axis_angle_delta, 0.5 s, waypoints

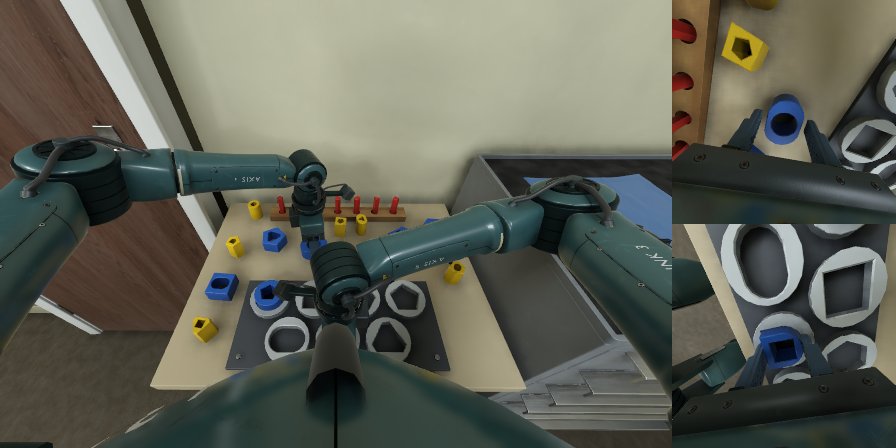R 281 -5 34, 0 -1 -100, 100 -1 0, 46. L 500 53 34, 0 -1 -100, -99 -14 0, 60. Base. Head 0 46. Camera 110 0 504, 70 0 -72, 0 -100 0

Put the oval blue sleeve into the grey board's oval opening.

right position: 0.0 0.0 -0.1; gripper: 5.9
left position: -0.1 0.0 -0.6; rotation: 1.00 0.07 0.00 0.5; gripper: 3.6
base: 0.0 0.0 0.0
